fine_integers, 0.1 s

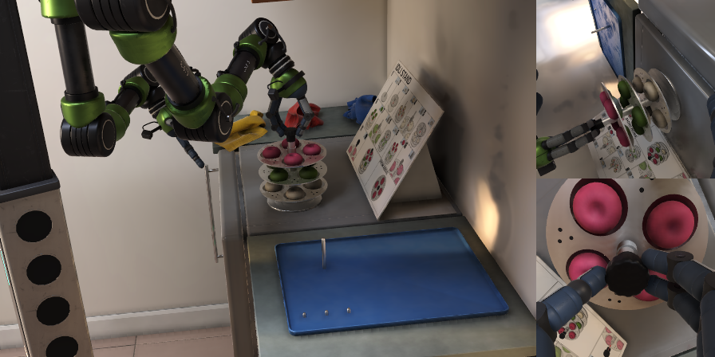R 538 120 1043, 0 -1 -100, -62 78 0, 26, tips 0 -22 145, 12 21 147, -12 21 146. L 345 299 986, 18 -92 -35, 30 39 -87, 126, tips 0 75 145, 12 -74 147, -12 -74 147. Base. Camera -229 -1378 1704, 38 82 -42, 89 -45 -7
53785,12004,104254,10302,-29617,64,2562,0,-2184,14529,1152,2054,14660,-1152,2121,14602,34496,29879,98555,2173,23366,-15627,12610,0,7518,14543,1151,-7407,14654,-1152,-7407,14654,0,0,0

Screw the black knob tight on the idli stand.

53813,12065,104264,10259,-29628,60,2566,0,-2340,14531,1152,2106,14660,-1152,2225,14655,34494,29891,98552,2180,23357,-15625,12610,0,7519,14542,1152,-7410,14652,-1151,-7410,14652,-3,2,3
